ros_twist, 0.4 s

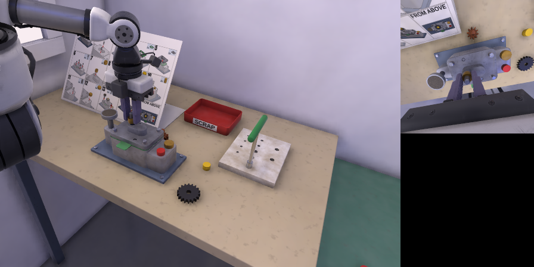R 593 84 124, 0 0 -100, 0 -100 0, 21. Base. Camera 124 -336 517, 74 34 -58, 46 -88 7

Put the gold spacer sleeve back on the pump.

twist: {linear: {x: -0.004, y: 0.002, z: -0.014}, angular: {x: 0.00, y: 0.00, z: 0.00}}
gripper: {position: 0.015}
cmd_vel: {linear: {x: 0.000, y: 0.000}, angular: {z: 0.000}}
